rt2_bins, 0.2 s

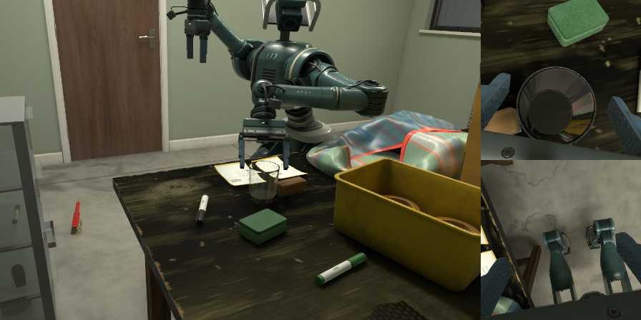R 414 41 314, 0 0 -100, 0 -100 0, 110. L 416 525 99, 28 60 -75, 91 -42 0, 102. Camera 904 1284 450, -45 -82 -36, -88 46 5

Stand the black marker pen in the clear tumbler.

0 128 128 128 128 128 128 0 146 120 143 124 129 127 111
